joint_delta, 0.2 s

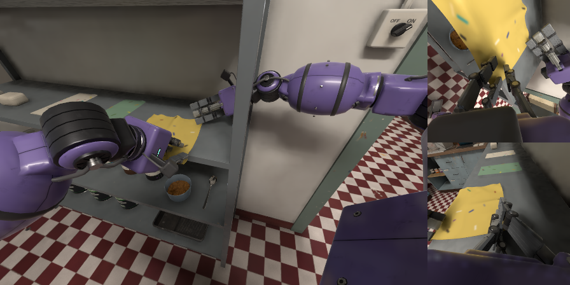R joints 64 98 -34 105 -40 27 -32, 684 -236 959, 58 69 -44, 62 -72 -31, 0. L joints 96 49 -46 128 -127 78 -55, 558 -110 937, 47 -55 -69, 34 -61 71, 23. Torso joints 295. Camera 213 -41 1232, 68 -38 -62, -48 -87 0

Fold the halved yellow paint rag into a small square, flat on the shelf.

R501500499501498499501500 L498515513508516496494499
